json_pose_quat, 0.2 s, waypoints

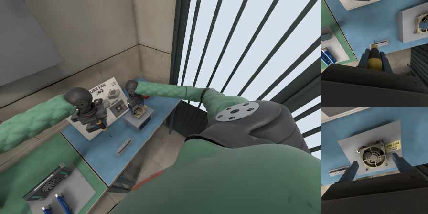R 637 -231 136, 0 0 -100, 22 -98 0, 98. L 557 18 260, 0 -1 -100, -22 -97 1, 29. Base. Head -38 50. Camera 125 -49 775, 50 -40 -77, -62 -79 0
{"right": {"position": [0.637, -0.231, 0.136], "rotation": [0.002, -0.994, -0.111, 0.000], "gripper": 0.098}, "left": {"position": [0.557, 0.018, 0.260], "rotation": [0.004, 0.994, -0.112, 0.000], "gripper": 0.029}, "base": [0.000, 0.000, 0.000], "head": [-0.664, 0.872]}

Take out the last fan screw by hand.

{"right": {"position": [0.644, -0.235, 0.134], "rotation": [0.003, -0.998, -0.065, 0.000], "gripper": 0.060}, "left": {"gripper": 0.000}}
